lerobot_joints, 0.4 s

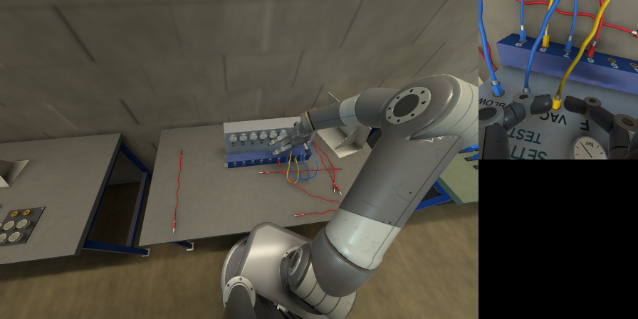R joints 9 36 26 109 -43 26 -92, 657 137 985, 33 9 -94, -60 79 -13, 14, tips 0 -20 157, 30 124 157, 0 18 160, -30 124 157. Torso joints 841. Base. Head 24 56. Camera 5 185 1698, 51 22 -83, 40 -92 0
{"j1.pos": 8.6, "j2.pos": 35.8, "j3.pos": 26.0, "j4.pos": 108.6, "j5.pos": -43.2, "j6.pos": 25.8, "j7.pos": -92.2, "grip.pos": 9, "thumb_x.pos": 0.0, "thumb_y.pos": -19.7, "thumb_z.pos": 157.5, "index_x.pos": 30.3, "index_y.pos": 124.4, "index_z.pos": 157.0, "middle_x.pos": 0.0, "middle_y.pos": 17.5, "middle_z.pos": 159.9, "ring_x.pos": -30.3, "ring_y.pos": 124.4, "ring_z.pos": 156.9, "t1.pos": 841.2, "forward.pos": 0.0, "left.pos": 0.0, "turn_left.pos": 0.0, "pan.pos": 23.6, "tilt.pos": 56.5}

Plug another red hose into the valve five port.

{"j1.pos": 5.5, "j2.pos": 26.1, "j3.pos": 20.4, "j4.pos": 115.1, "j5.pos": -39.0, "j6.pos": 30.1, "j7.pos": -76.3, "grip.pos": 15, "thumb_x.pos": 0.0, "thumb_y.pos": -23.9, "thumb_z.pos": 157.5, "index_x.pos": 30.3, "index_y.pos": 124.5, "index_z.pos": 156.9, "middle_x.pos": 0.0, "middle_y.pos": 22.5, "middle_z.pos": 159.9, "ring_x.pos": -30.3, "ring_y.pos": 124.8, "ring_z.pos": 156.6, "t1.pos": 841.2, "forward.pos": 0.0, "left.pos": 0.0, "turn_left.pos": 0.0, "pan.pos": 23.5, "tilt.pos": 56.5}
